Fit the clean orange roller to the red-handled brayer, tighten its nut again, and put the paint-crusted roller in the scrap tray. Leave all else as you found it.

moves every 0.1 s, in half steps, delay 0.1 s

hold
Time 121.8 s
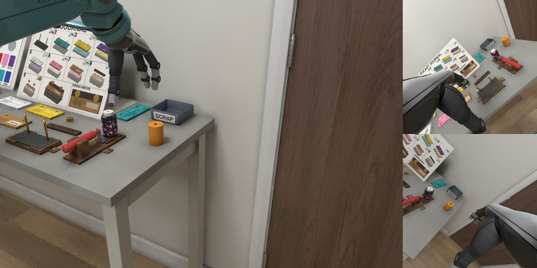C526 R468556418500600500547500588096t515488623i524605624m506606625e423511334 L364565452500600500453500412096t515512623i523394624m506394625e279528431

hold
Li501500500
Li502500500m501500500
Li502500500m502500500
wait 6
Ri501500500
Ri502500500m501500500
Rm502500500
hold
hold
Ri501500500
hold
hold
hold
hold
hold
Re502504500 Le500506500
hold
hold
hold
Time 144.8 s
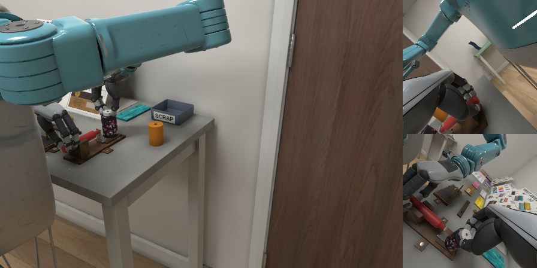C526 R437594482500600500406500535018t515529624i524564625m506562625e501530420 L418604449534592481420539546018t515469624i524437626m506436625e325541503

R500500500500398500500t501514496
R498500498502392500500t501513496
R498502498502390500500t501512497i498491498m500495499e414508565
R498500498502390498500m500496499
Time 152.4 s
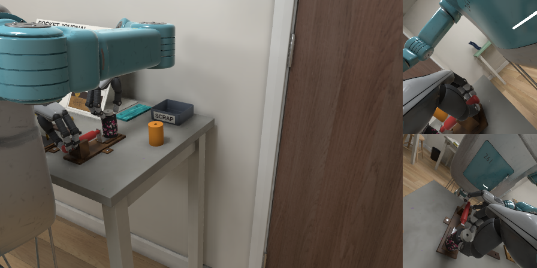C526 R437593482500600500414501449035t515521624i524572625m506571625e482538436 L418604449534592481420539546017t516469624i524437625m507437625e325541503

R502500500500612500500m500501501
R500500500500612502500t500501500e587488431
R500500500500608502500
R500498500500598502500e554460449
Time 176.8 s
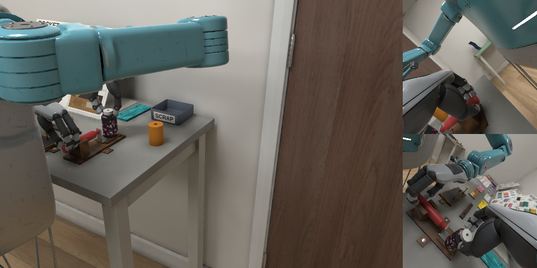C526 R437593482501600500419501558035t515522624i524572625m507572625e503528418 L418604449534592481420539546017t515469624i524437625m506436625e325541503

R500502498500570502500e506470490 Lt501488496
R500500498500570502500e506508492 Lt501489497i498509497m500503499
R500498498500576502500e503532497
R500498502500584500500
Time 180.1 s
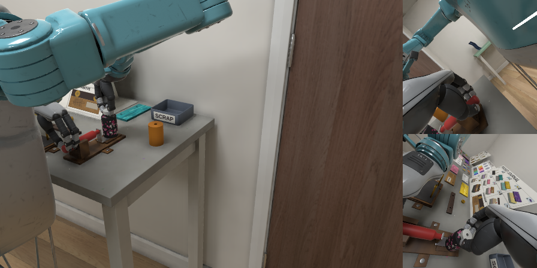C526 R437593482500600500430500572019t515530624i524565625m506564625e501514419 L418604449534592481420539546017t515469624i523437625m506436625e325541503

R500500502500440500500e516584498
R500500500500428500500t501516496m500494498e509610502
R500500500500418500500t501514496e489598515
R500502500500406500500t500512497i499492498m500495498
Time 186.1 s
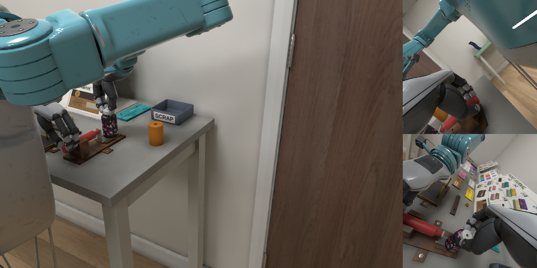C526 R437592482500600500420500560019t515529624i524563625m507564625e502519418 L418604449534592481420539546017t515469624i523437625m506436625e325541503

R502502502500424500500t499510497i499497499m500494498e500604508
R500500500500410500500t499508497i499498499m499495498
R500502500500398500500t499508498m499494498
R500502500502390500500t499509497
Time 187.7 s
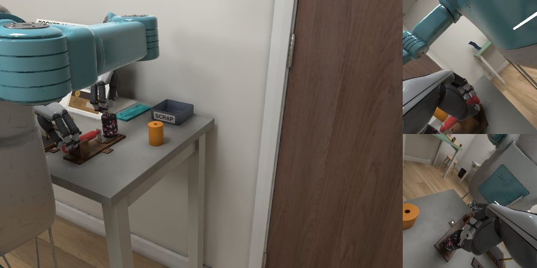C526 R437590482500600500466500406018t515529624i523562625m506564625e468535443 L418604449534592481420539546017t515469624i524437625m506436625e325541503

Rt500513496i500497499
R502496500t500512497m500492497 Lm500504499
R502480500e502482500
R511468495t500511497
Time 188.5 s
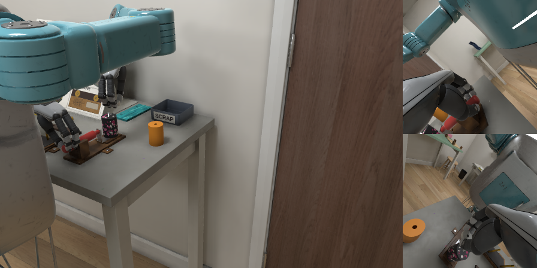C526 R450584473500600501466501406019t515529624i523563625m506564626e482530436 L418604449534592481420539546017t515469624i524437625m506436626e325541503

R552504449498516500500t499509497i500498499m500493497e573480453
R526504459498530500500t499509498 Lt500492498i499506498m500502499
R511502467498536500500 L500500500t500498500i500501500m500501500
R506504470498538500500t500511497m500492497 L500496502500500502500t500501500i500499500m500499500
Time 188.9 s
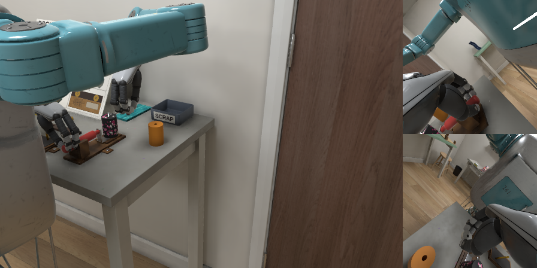C526 R456585466500600500450500413019t515529624i523562625m506564625e495528427 L418604449534592481420540546018t515469624i524437625m506436626e325541503

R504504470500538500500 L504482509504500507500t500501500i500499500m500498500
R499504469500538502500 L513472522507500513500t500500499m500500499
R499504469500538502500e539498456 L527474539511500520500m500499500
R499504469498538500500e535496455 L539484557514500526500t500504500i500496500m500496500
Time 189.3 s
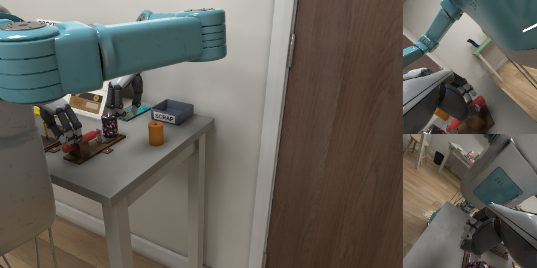C526 R455586459500600501428501430019t515529624i524562625m507564626e503529418 L420599453526595484417531547019t519470623i524436625m506435625e332529505

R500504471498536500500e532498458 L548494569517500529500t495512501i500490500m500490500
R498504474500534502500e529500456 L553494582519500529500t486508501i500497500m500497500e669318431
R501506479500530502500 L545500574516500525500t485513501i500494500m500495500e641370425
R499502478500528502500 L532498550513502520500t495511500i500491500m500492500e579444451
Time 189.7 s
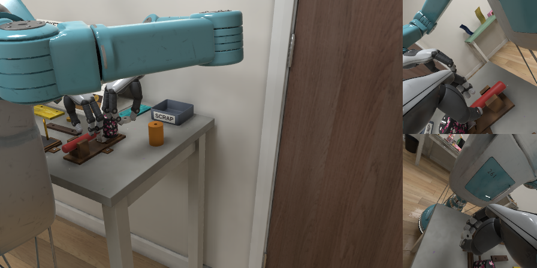C526 R456587453500600501412500452019t515529624i524562625m507564626e510528409 L430599468506600496414507550039t514482624i524428625m506427626e362498495

R495502479500526500500 L524500542509500514500t500501500i500498500m500498500e540488479
R497502478498530500500 L527502547506498509500t502502500i499496500m500496500e521502493
R500506473498534500500 L529506549t502500500e515518503
R499504469500536500500 L527504545t501506500i500492500m500492500e510520506
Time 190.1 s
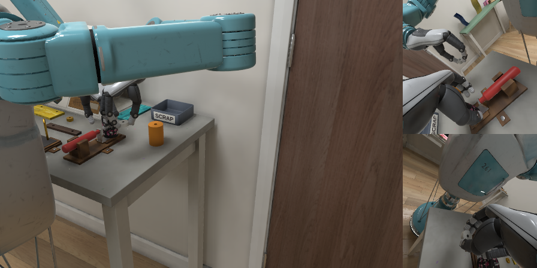C526 R455588448500600500404500473019t515529624i524562625m507564626e514528401 L435599478501600500413501550048t515485624i524422625m506422626e368497492

R498504472500534500500 L519504537t500496500i500503500m500503500e508520506
R497502478500526502500 L511502522t500494500i500506500e503510503
R499502486500518502500 Lt500489500i500511500m500511500e502506502
R501500494 Lt500495500i500505500m500506500
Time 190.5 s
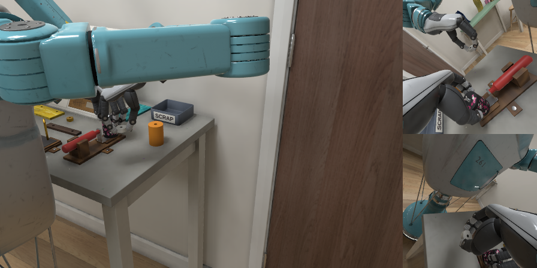C526 R454588444500600501401500489019t515529624i524562625m507564626e517528392 L437600482501600500413501549039t515480624i524427626m506426626e369500493

Lt500501500i500501500m500502500
R500500500 Lt500496499i500502499m500501499
Lt501490498i499504499m500503498
Lt501486497i499506499m500505498
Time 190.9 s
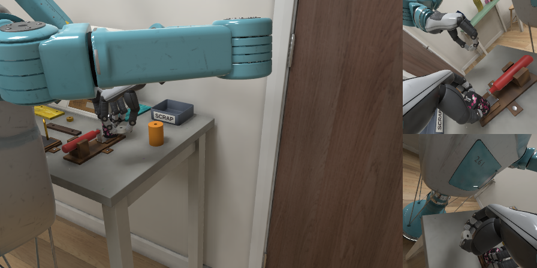C526 R454588444499600501400499490019t515529624i524562625m507564626e517528391 L437600482501600500413501549037t515480624i524429625m506428625e369500493

L500492500
L500476500t501487498i500507499m500507499e493484495
L500454500t501488498e484472493
L500432500m500507498e477460489
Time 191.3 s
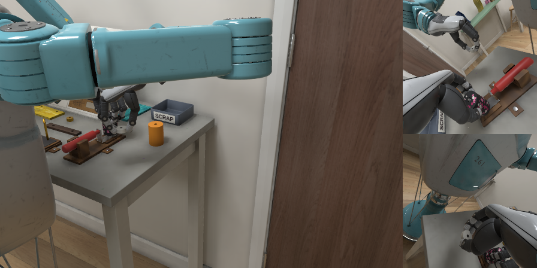C526 R454588444499600501400499490019t515529624i524562625m507564626e517528391 L437593482501600500413501549035t515479624i524429625m507428626e367497492

L500420502e472452484
L503416505e470456484
L505432511500492502500e477470489
L509464523500478502500e486482493
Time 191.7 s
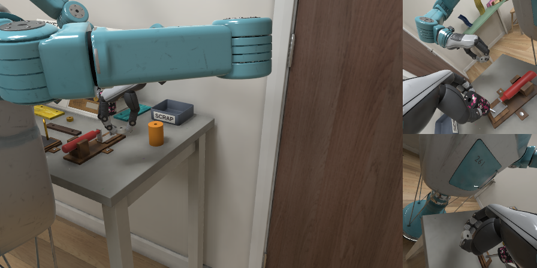C526 R454588444499600500400499490019t515529624i524562625m507564626e517528391 L438579483501600500412500548035t515479624i524429625m507428625e361488489

L513494532500468500500e499494496
Rt501511497 L518506535500464500500e510502498
L518510533500464500500
L518510533500462500500
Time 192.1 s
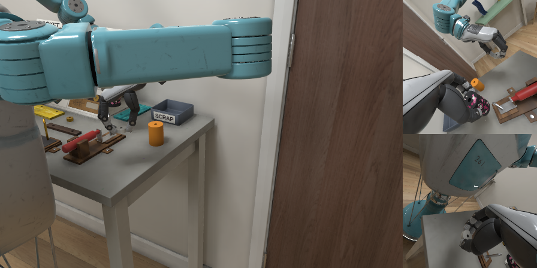C526 R454588444499600500400499490019t516529624i524563625m507564626e517528391 L442579490500600500402500522035t515479624i524429625m507428625e363488488

L516510533500462500500
L513516532500462500500e519502494
L513524532500466500500e515516505
L517534531500474498500e519530512
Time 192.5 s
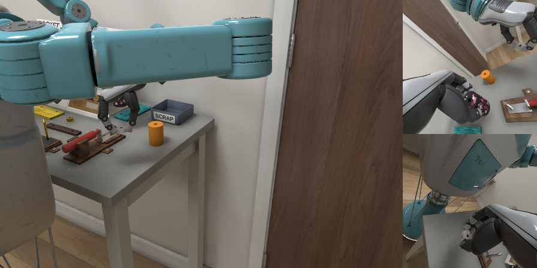C526 R454588444499600501400499490019t516529624i524563625m507564626e517528391 L444582496500600499400500499035t515479624i524429625m507428625e367488487

L517550529502482500500e520542518
L511568522
L508572517
L505562511
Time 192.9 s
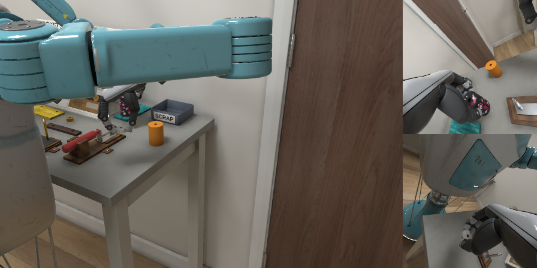C526 R454588444499600501400499490019t516529624i524563625m507564626e517528391 L447595501500600500400500491035t515479624i524429625m507428625e371499491

L504544507
L501530504500500500500
L500520502
L500510500
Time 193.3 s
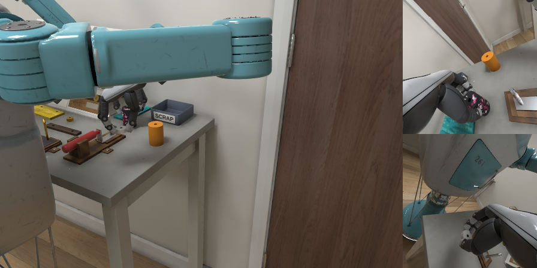C526 R454588444499600501400499490019t516529624i524563625m507564626e517528391 L448603502500600500400500491035t515479624i524429625m507428625e373505493

hold
L500500500
hold
Lt501490498i499505499m500505499
Lt501496500i500502500m500502500
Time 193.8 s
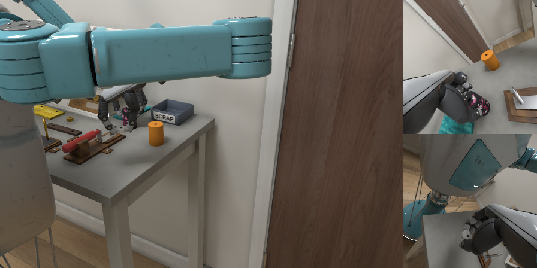C526 R454588444499600500400499490019t516529624i524563625m507564626e517528391 L448603502500600500400500491035t515479624i524429625m507428625e373505493

Lt500501500i500499500m500499500
Lt500501500i500499500m500499500
Lt500501500i500498500m500498500
Lt500502500i500497500m500498500
Lt500505500i500494500m500495500
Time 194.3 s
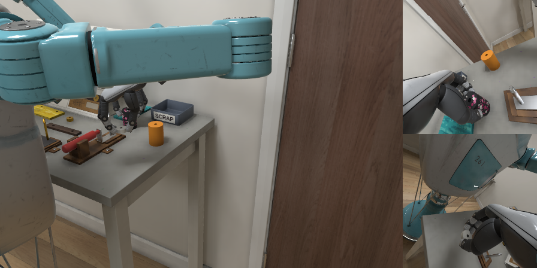C526 R454588444499600500400499490019t516529624i524563625m507564626e517528391 L448603502500600500400500491040t515482624i525427626m507426626e373505493

Lt500505500i500494500m500495500
Lt500503500
Rt500511497i500499500m499491496 Li499498500
L500498500m500499500
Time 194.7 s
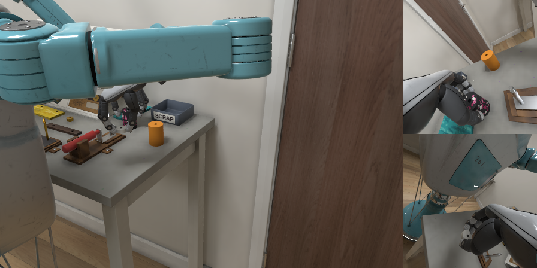C526 R454588444499600500400499490019t516529624i524563625m507564626e517528391 L448603502500600500400500491049t515486624i524421626m507421626e373505493

L500486498t500502500i500497500m500497500
L500470498t500501500i500498500m500498500
L508454490500502500500t500505500i500495500m499495500
L518448480500508500500
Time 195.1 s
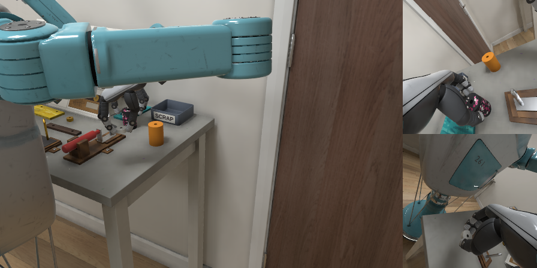C526 R454588444499600500400499490019t516529624i524563625m506564625e517528391 L448599502500600500400500491053t515487624i524419626m507419626e372501491

L536464461500518500500
L553486445500528500500
L563502434500534500500
L565502432500536500500
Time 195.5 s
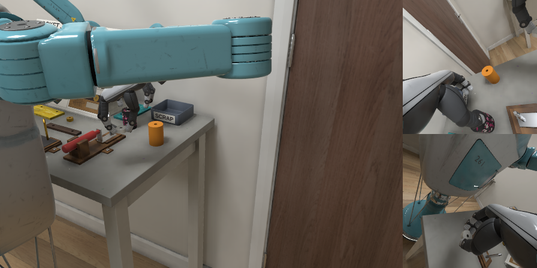C526 R454588444499600500400499490019t516529624i524563625m506564625e517528391 L456593493500600500400500506060t515491624i524416626m506416626e376503490

L559502435500534498500
L555502443500530498500e530550497
L543504455500522500500e520548499
L528502469500514500500e515538501
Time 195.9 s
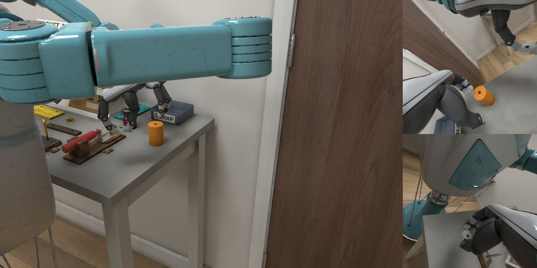C526 R454588444499600500400499490019t516529624i524563625m506564625e517528391 L468593480500600500404500529060t515491624i524416626m506416626e383513489

L515500484500508498500
Rt499511497m500492497
hold
hold
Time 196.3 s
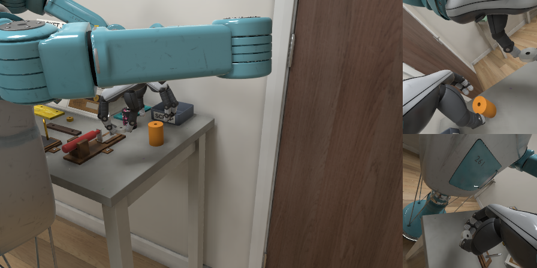C526 R454588444499600501400499490019t516529624i524563625m506564625e517528391 L471593477501600500406501534060t515491624i524416626m506415626e384515489

hold
L500512500t500499500i500501500m500501500
L500524500t500498500i500502500m500502500
L502534500t500495500i500501500e503536505
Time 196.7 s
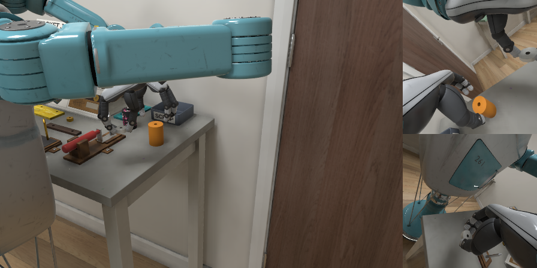C526 R454588444499600501400499490019t516529624i524563625m506564625e517528391 L471596477501600500406501534059t515490624i524416626m506416626e384517489

L502534502t500498500i500501500m500502500e500544508
L502532502t500498500i500501500e501536504
L502526502t501494500i500504500m500504499e502526502
L502516500t500501500i500502500m500501500
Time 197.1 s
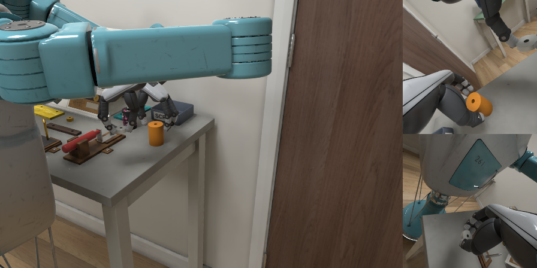C526 R454588444499600501400499490019t516529624i524563625m506564625e517528391 L471602477501600500406501534053t515486624i524418626m506419625e384524490

L500506500t500502500
Lt500503500i500499500
Lt500497500i500503500m500503500
Lt500491500i500509500m500509500
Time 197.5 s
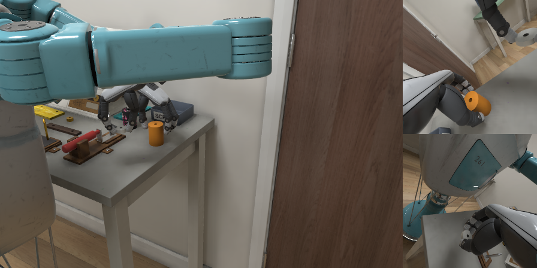C526 R454588444499600501400499490019t516529624i524563625m506564625e517528391 L471603477501600500406501534053t515487625i524419626m506419626e384525490

Lt500499500i500502500m500502500
Lt500495499i500502499m500503499
Lt501490498i500504499m500505498
Rt498511497 Lt501485498i499508499m500508498
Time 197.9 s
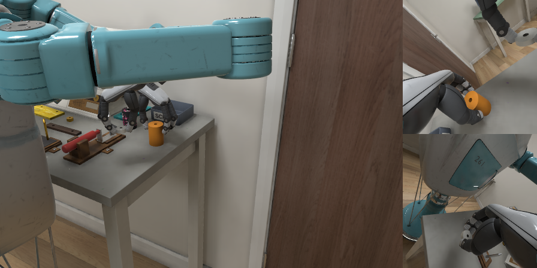C526 R454588444499600501400499490019t516529624i524563625m506564625e517528391 L471603477501600500406501534039t515480624i524425625m506426625e384525490

hold
Lt500489498i499506499m500505499
Lm500506499
Lt501488498i500506499
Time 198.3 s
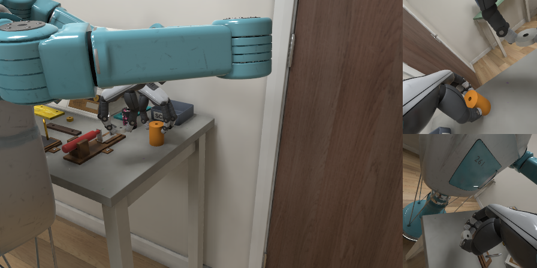C526 R454588444499600500400499490019t514529624i524563625m506564625e517528391 L471603477501600500406501534035t515477624i523427625m506428625e384525490

hold
hold
Le497510503
Le490528509
Le484542512
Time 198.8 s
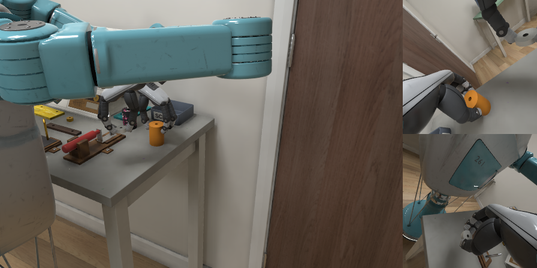C526 R454588444499600501400499490019t514529624i524563625m506564625e517528391 L471603477501600500406501534035t515478624i524427625m506428625e383527491

Le484550512
Le483554508
Le484558504
Le487560499
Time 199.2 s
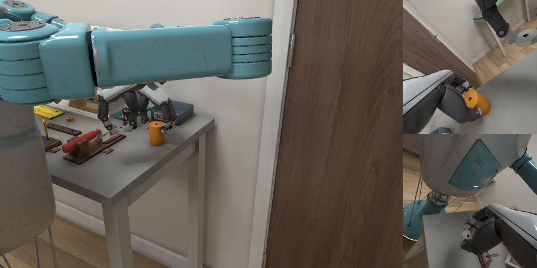C526 R454588444499600501400499490019t514529624i524563625m506564625e517528391 L471603477501600500406501534035t515477624i524427625m506428625e380538493

Le490562494
Le493562489
Le496562484
Le499560480
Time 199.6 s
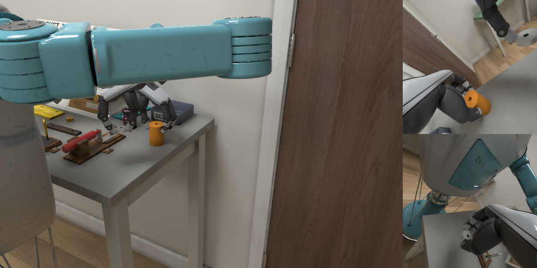C526 R454588444499600501400499490019t514529624i524563625m506564625e517528391 L471603477501600500406501534035t515477624i524427625m506428625e378551491

L500494500e502546481
L500478500e502516491
L500460500
Rt500511497 L500442500
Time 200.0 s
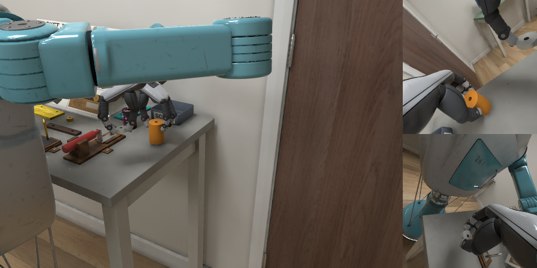C526 R454588444499600501400499490019t514529624i524563625m506564625e517528391 L471599477501600500406501534035t515477624i524427625m506428625e378556489

L500434498500500502500
L500430500
L496432499500498500500
L484436502500496500500
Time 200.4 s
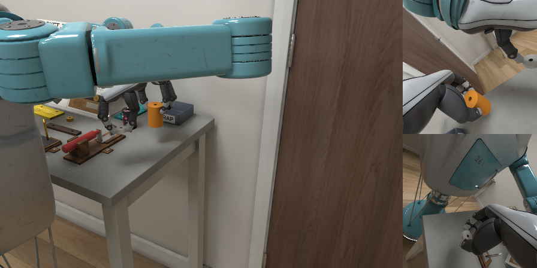C526 R454588444499600500400499490019t515529624i524563625m506564625e517528391 L471583477501600500406501533035t515477624i524427625m506428625e378549491

L468450503500492500500e480508511
L452472505500486500500e481582482
L443492509498480500500e491626451
L431500514498474500500e495626431
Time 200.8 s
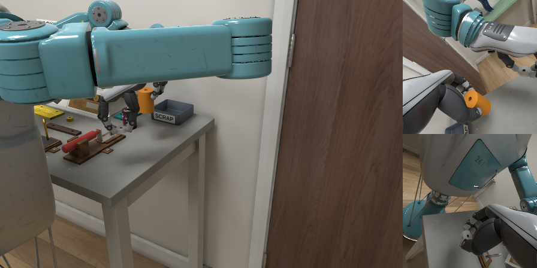C526 R454588444499600500400499490019t515529624i524563625m506564625e517528391 L462578478501600500403501525035t515477624i524427625m506428625e375561488

L415502515500470502500e493612424
L405502517500466502500e489596425
L405502517500466502500e487574433
L417502513500470502500e488552447
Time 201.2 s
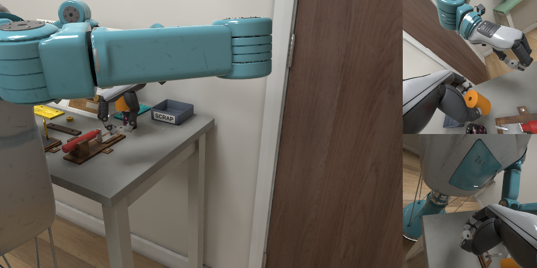C526 R454588444499600501400499490019t515529624i524563625m506564625e517528391 L442578482502600500400502499035t515477624i524427625m506428625e372582474

L438502508501478504500e492532465
L462502504501486504500e496516480
L484500502
Rt501511497
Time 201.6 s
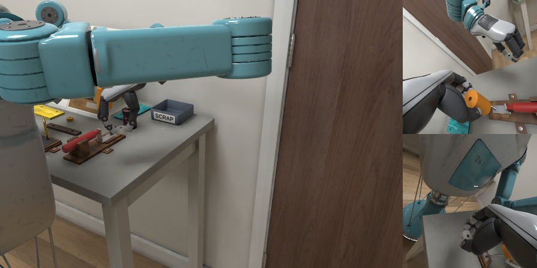C526 R454588444499600501400499490019t515529624i524563625m506564625e517528391 L435578483501600500400501491035t515477624i524427625m506428625e370586469

hold
hold
hold
L500500500
hold
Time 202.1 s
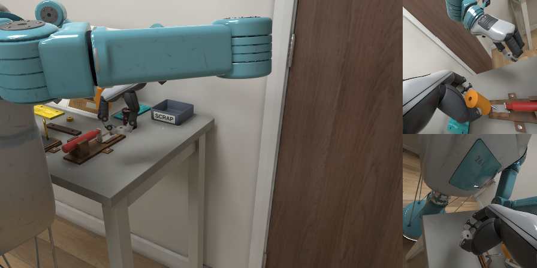C526 R454588444499600500400499490019t515529624i524563625m506564625e517528391 L435578483500600500400500491035t515477624i524427625m506428625e370586469

hold
L509502496500500498500
L518506490499500496500
L515510493499500496500
L505514497t502488497i498507499
L500516500
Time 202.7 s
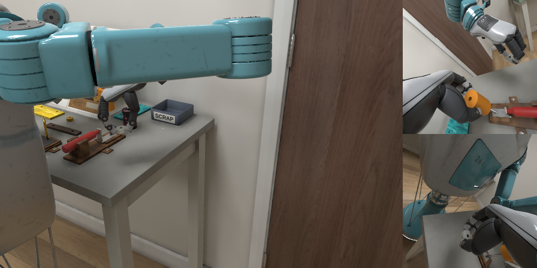C526 R454588444499600500400499490019t515529624i524563625m506564625e517528391 L437580482502600500400502491035t515477624i524427625m506428625e370587467

L500518500
L500524500e481510498
L500530500e477514499
L500538500e470516496
